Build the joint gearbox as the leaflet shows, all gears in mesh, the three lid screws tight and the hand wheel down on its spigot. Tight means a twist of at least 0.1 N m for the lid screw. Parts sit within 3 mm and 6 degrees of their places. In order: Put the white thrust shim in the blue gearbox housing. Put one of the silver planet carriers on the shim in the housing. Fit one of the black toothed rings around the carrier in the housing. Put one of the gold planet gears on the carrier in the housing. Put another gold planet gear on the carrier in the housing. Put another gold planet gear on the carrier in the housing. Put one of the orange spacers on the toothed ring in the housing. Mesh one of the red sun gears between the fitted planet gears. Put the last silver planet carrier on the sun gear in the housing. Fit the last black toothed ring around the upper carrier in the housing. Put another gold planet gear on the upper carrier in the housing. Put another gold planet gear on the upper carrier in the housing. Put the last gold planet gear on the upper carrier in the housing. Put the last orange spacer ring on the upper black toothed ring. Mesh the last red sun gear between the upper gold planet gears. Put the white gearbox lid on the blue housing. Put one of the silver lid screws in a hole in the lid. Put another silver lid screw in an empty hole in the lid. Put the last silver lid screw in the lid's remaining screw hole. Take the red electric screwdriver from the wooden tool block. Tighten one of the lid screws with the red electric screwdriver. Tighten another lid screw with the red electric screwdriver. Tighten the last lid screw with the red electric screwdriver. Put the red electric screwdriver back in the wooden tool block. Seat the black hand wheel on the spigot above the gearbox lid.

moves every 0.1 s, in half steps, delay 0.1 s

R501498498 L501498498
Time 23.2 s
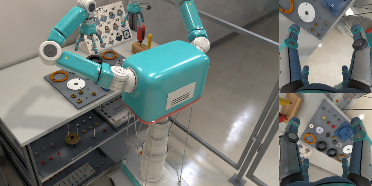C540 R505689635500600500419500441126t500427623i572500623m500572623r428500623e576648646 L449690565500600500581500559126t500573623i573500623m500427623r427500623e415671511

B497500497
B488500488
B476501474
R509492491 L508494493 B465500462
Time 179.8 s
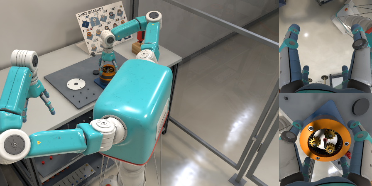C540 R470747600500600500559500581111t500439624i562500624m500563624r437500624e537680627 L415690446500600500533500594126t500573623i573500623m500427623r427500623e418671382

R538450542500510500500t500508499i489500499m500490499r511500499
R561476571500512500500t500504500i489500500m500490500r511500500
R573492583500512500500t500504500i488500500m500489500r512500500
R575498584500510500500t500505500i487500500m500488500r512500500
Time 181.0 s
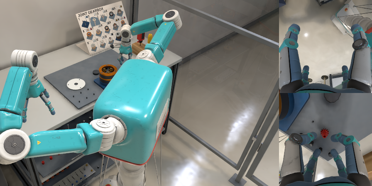C540 R496758631500600500573500569039t500470623i521500623m500523624r478500623e560673617 L415690446500600500533500594126t500573623i573500623m500427623r427500623e418671382

R502526496t500512500i495500500m500494500r505500500
Rt500502499i495500498m500495498r505500498
Rt500504498i490500496m500489496r510500496
Rt500501500i499500500m500498500r501500500
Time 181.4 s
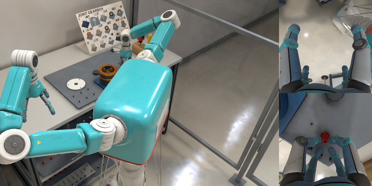C540 R496762630500600500573500569023t500478622i515500622m500515622r485500622e558674618 L415690446500600500533500594126t500573623i573500623m500427623r427500623e418671382

Rt500506499i496500499m500495498r504500499
Rt500508497i493500496m500492496r507500496
R500504500500498500500t500502501i503500501m500503501r497500501
R499516497t500499500i501500500m500501500r499500500
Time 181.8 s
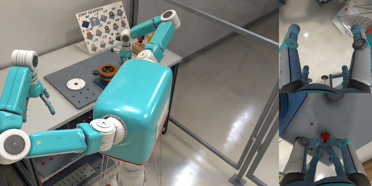C540 R496763630500600500572500569010t500486621i510500620m500509620r490500620e558674618 L415690446500600500533500594126t500573623i573500623m500427623r427500623e418671382

R499520497t500501499i498500499m500498499r503500499
R502518501t500499501i504500502m500505502r496500502
R502510501
Ri506500503m500507503r493500503
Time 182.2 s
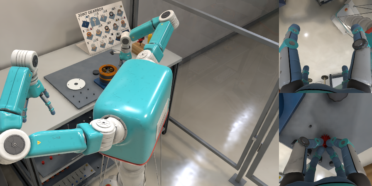C540 R496767630500600500572500569017t500484622i514500622m500514622r486500622e556675620 L415690446500600500533500594126t500573623i573500623m500427623r427500623e418671382

Rm500503501
Rt500501500i500500501m500500501r500500501
Rt500505500i495500500m500495500r505500500
hold
Rt500505500i494500499m500494499r506500499
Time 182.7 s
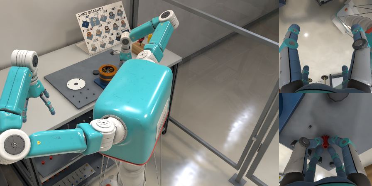C540 R495767630500600500572500569016t500486623i514500624m500515624r485500624e556675620 L415690446500600500533500594126t500573623i573500623m500427623r427500623e418671382

Rt500505500i494500500m500494500r506500500
Rt500505500i495500500m500495500r505500500
Rt500501499i497500498m500497498r503500498
Rt500504497i492500495m500492495r508500495
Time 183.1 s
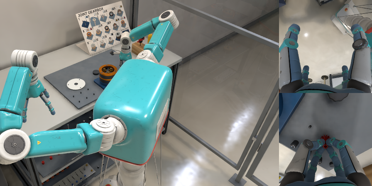C540 R495767630500600500572500569009t500489624i511500624m500511625r489500625e556675620 L415690446500600500533500594126t500573623i573500623m500427623r427500623e418671382

Rt500508495i487500492m500487492r513500492
R500478500t500509495i487500492m500487492r513500492
R500448500
R500426500m500488493
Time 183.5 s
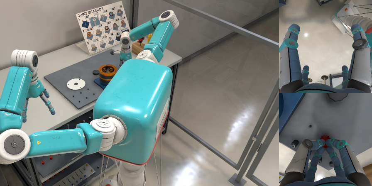C540 R495764630500600500572500569007t500490623i510500623m500510623r490500623e558674618 L415690446500600500533500594126t500573623i573500623m500427623r427500623e418671382

R500414500i488500493
R498410499e526496483
R498412499
R494416490500504500500
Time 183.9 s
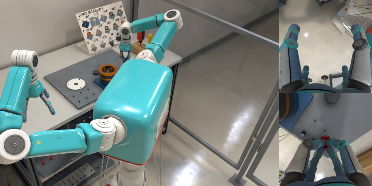C540 R495746630500600500572500569007t500490623i510500623m500510622r490500623e564672614 L415690446500600500533500594126t500573623i573500623m500427623r427500623e418671382

R486424478500514500500
R468446456500520500500
R448476433500522500500
R435494423500522500500
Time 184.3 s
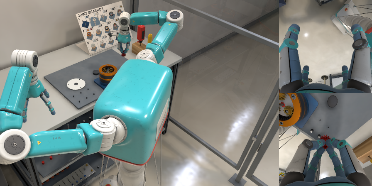C540 R490732623500600500579500561007t500490623i510500623m500510622r490500622e560672617 L415690446500600500533500594126t500573623i573500623m500427623r427500623e418671382

R433498422498522499500
R436500421498524499500
R443502424500524500500
R458512440500520500500
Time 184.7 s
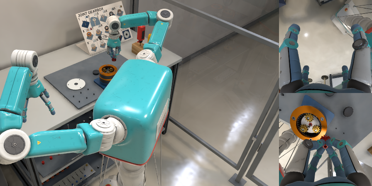C540 R475733605501600500589499546007t500490623i510500623m500510622r490500622e543676625 L415690446500600500533500594126t500573623i573500623m500427623r427500623e418671382

R476524467499514502500
R491524487499510502500
R500514496
R501508498
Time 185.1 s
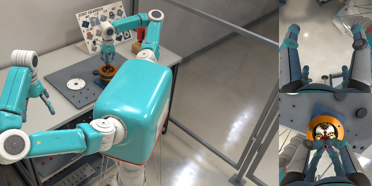C540 R470737599500600500593500537007t500490623i510500623m500510622r490500622e537679627 L415690446500600500533500594126t500573623i573500623m500427623r427500623e418671382

R501506498
R501502498
hold
hold
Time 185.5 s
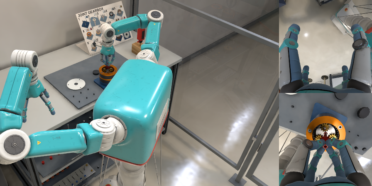C540 R470739599500600500593500537007t500490623i510500623m500510622r490500622e537679627 L415690446500600500533500594126t500573623i573500623m500427623r427500623e418671382

R502498501
R504502502
R504504502502500501500
R502506501
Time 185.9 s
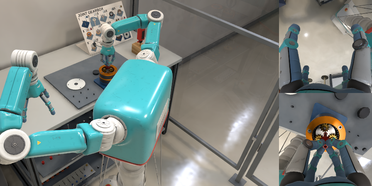C540 R470740599500600500593500537007t500490623i510500623m500510622r490500622e537679627 L415690446500600500533500594126t500573623i573500623m500427623r427500623e418671382

R502508501
R501508498
R501508498
R500506500t500509495i488499493m500489494r511499494
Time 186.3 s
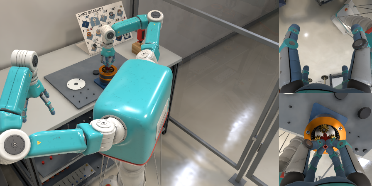C540 R470742599500600501593500537007t500490623i510500623m500510622r490500622e536680627 L415690446500600500533500594126t500573623i573500623m500427623r427500623e418671382

R502506501
R503506499
R503508499
R500508500
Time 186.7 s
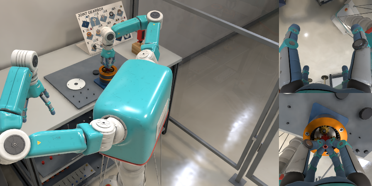C540 R470744599500600501593500537007t500490623i510500623m500510623r490500622e536680627 L415690446500600500533500594126t500573623i573500623m500427623r427500623e418671382

R502498501
hold
hold
hold
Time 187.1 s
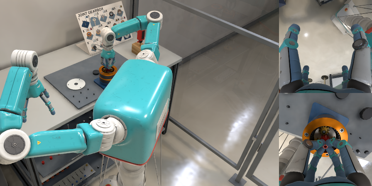C540 R470745599500600500593500537007t500490623i510500622m500510622r490500622e536680627 L415690446500600500533500594126t500573623i573500623m500427623r427500623e418671382

hold
hold
hold
R500496500501502498500
R500496500500504496500
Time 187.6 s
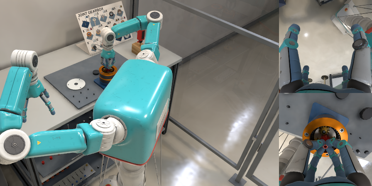C540 R470745599500600501593500537007t500490623i510500622m500510622r490500622e536680627 L415690446500600500533500594126t500573623i573500623m500427623r427500623e418671382

R500500500
R500504500
R502506501
R502506501
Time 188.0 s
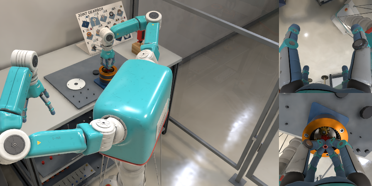C540 R470746599502600500593498536007t500490623i510500622m500510622r490500622e535681628 L415690446500600500533500594126t500573623i573500623m500427623r427500623e418671382

R500504500
R500504500
hold
hold
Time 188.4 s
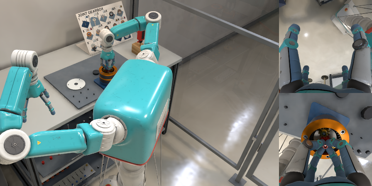C540 R470747599502600500593498536007t500490623i509500622m500510622r490500623e534681628 L415690446500600500533500594126t500573623i573500623m500427623r427500623e418671382

R500498500500486500500
R500498500500476500500t500507496i491499495m500491495r509499495
R502498501500482500500t500502499i497500499m500497499r503500499
Rt500499500i501500500m500501500r499500500
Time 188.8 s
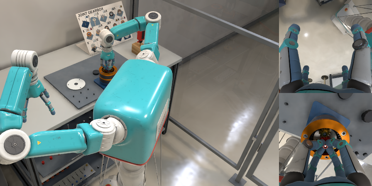C540 R470747599502600501589498546007t500490623i510500622m500510623r489500623e534682628 L415690446500600500533500594126t500573623i573500623m500427623r427500623e418671382

Rt500498500i502500500m500502500r498500500
Rt500496500i504500500m500504500r496500500
Rt500496500i505500500m500505500r496500500
hold
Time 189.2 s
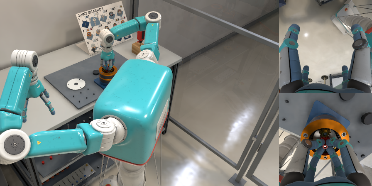C540 R470748599502600501588498547012t500487623i512500622m500512622r487500623e534682628 L415690446500600500533500594126t500573623i573500623m500427623r427500623e418671382

Rt500498500
R499492497t500496500i505500500m500504500r496500500
R491466496500502500500t500487500i513500500m500512500r488500500
R477442493500504500500t500480501i521500501m500520501r480500501
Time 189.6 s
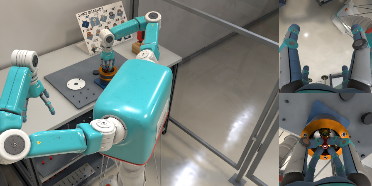C540 R470746599502600501588498547021t500483623i517500622m500517623r483500623e534681628 L415690446500600500533500594126t500573623i573500623m500427623r427500623e418671382

R446454488500504500500t500475501i526500501m500526501r474500501
R414478481499506502500t500473500i528500500m500528500r471500500
R397492480499506502500t500473500i529500500m500529500r471500500
R396496477500506500500t500472499i529500499m500529499r471500499e392520491 L500498500
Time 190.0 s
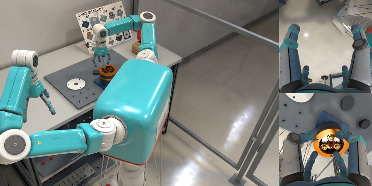C540 R455739596501600500590499543079t500453624i545500624m500545624r455500624e516685629 L415690446500600500533500594126t500573623i573500623m500427623r427500623e418671382

R398496476500506500500t500482499
R400496477501506503500t500490499i511500499
R402502478501506503500
R412512480501506503500
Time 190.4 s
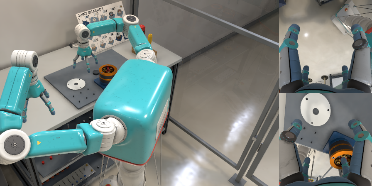C540 R432739591501600500592499539125t500430623i569500623m500569623r431500623e493689623 L415690446500600500533500594126t500573623i573500623m500427623r427500623e418671382

R442534488501506503500m500501500
R476554495
R496564498
R503566499499500502500
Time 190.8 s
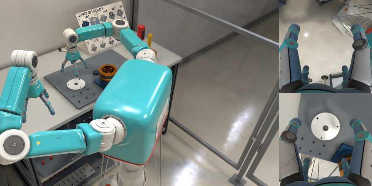C540 R421749589501600500593499536126t500430623i570500623m500570623r431500623e486695620 L415690446500600500533500594126t500573623i573500623m500427623r427500623e418671382

R503566499
R502562501
R502556501
R502546501
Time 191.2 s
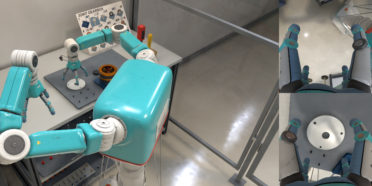C540 R421764589500600500593500536126t500430623i570500623m500570623r431500623e486702620 L415690446500600500533500594126t500573623i573500623m500427623r427500623e418671382

R500524500
hold
hold
hold
hold
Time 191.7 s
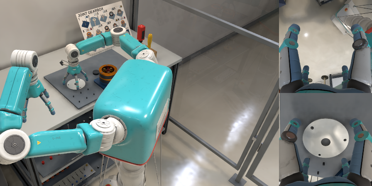C540 R421769589500600500593500536126t500430623i570500623m500570623r431500623e486704620 L415690446500600500533500594126t500573623i573500623m500427623r427500623e418671382

R504506502
R504516502
R504518502
R503514499
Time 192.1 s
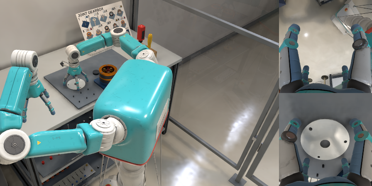C540 R421772589500600500593500536126t500430623i570500623m500570623r431500623e486706620 L415690446500600500533500594126t500573623i573500623m500427623r427500623e418671382

hold
R503498499
Rt500505500i495500500m500495500r505500500
Rt500513500i487500500m500487500r512500500
hold
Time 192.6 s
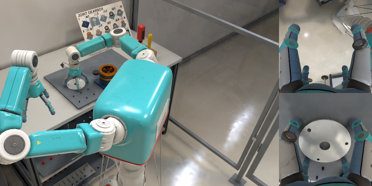C540 R421773589500600500593500536122t500432623i567500623m500567623r433500623e486706620 L415690446500600500533500594126t500573623i573500623m500427623r427500623e418671382

Rt500502501i496500501m500496501r504500501
R500492500t500503501i493500502m500493502r509500502
R503466499t500508502i486500503m500486503r516500503
R503434499t500509501i484500502m500485502r516500502
